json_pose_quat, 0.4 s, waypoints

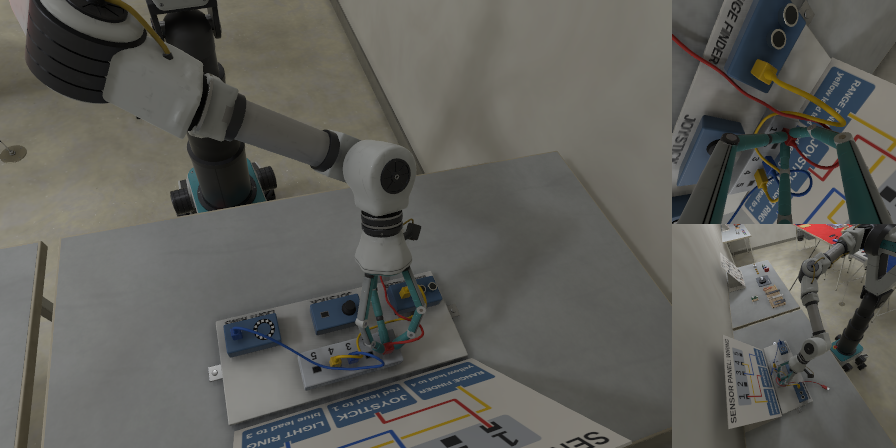R 738 137 859, 59 -9 -80, 80 -9 59, 7, tips 0 -1 196, 12 9 198, -11 8 199. Camera 850 -62 1503, -46 28 -84, 39 92 9
{"arm": {"position": [0.738, 0.137, 0.859], "rotation": [0.241, 0.711, 0.630, 0.199], "gripper": 0.007, "thumb": [0.000, -0.001, 0.196], "index": [0.012, 0.009, 0.198], "middle": [-0.011, 0.008, 0.199]}}

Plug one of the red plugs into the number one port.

{"arm": {"position": [0.738, 0.136, 0.854], "rotation": [0.237, 0.712, 0.631, 0.196], "gripper": 0.013, "thumb": [0.000, 0.009, 0.192], "index": [-0.013, -0.007, 0.188], "middle": [0.014, -0.008, 0.188]}}
